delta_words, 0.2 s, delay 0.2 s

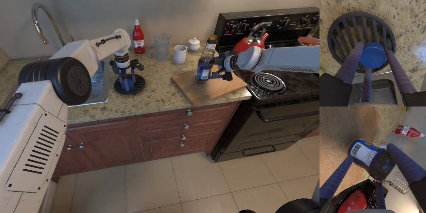R 248 474 676, -47 60 65, -88 -40 -26, 93. L -177 559 644, 0 100 2, 10 2 -99, 63. Camera 596, 0 76 65, 100 0 0

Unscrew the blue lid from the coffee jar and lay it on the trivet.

R left 1 up 2 tipaway 0 close 9 L down 4 tipaway 0 close 9
